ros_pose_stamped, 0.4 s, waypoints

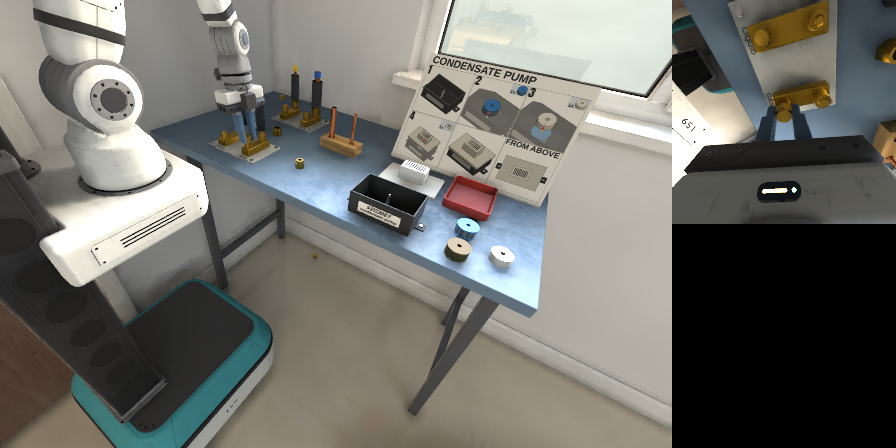R 358 -33 857, -2 -14 -99, 99 -14 0, 22. Camera -177 -624 1222, 67 36 -64, 54 -84 9
pose: {position: {x: 0.3581, y: -0.0327, z: 0.8569}, orientation: {x: 0.753, y: 0.655, z: -0.053, w: 0.045}}
gripper: {position: 0.0216}

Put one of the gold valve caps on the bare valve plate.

pose: {position: {x: 0.3582, y: -0.0327, z: 0.8541}, orientation: {x: 0.753, y: 0.655, z: -0.053, w: 0.045}}
gripper: {position: 0.0190}
